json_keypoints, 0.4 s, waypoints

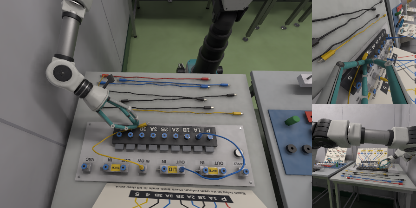R 553 -462 52, 33 66 -67, 81 17 56, 0, tips 0 -2 199, 7 4 199, -3 5 200. Base. Camera 762 -381 654, -43 0 -90, 3 100 -1
{"arm": {"points": [513.7, -542.0, 132.5, 544.6, -464.1, 46.0, 560.9, -460.8, 57.1], "thumb": [0.0, -2.4, 199.5], "index": [6.6, 4.1, 198.7], "middle": [-3.4, 5.0, 200.4]}, "base": [0.0, 0.0, 0.000]}

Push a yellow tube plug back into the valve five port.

{"arm": {"points": [512.7, -542.1, 145.8, 539.4, -465.0, 56.6, 564.0, -460.0, 73.3], "thumb": [0.0, 10.6, 194.0], "index": [-7.2, -4.1, 192.3], "middle": [14.3, -8.6, 191.4]}, "base": [0.1, 0.0, 0.000]}
